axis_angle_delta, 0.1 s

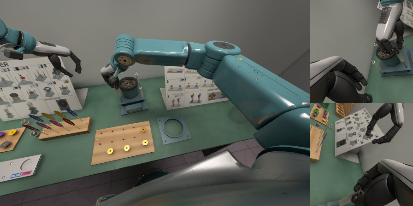R 567 40 184, 6 1 -100, 74 68 5, 6, tips 15 35 124, 22 55 125, 5 57 125. L 634 189 252, 0 0 -100, -59 80 0, 19, tips 15 -30 125, 21 -64 126, 4 -64 125. Base. Head -19 53. Camera 155 -24 532, 57 -20 -80, -33 -95 0

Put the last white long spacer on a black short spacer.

right position: 0.0 0.0 -2.5; rotation: 0.83 0.16 -0.53 0.1; gripper: 0.0; thumb: -0.1 0.7 -0.2; index: -0.1 -0.2 -0.1; middle: 0.0 -0.6 -0.3
left position: 0.0 0.0 0.0; rotation: -0.95 -0.28 -0.11 0.1; gripper: 1.9; thumb: 0.0 0.0 0.0; index: 0.0 0.0 0.0; middle: 0.0 0.0 0.0
base: 0.0 0.0 0.0
head: 0.1 0.0
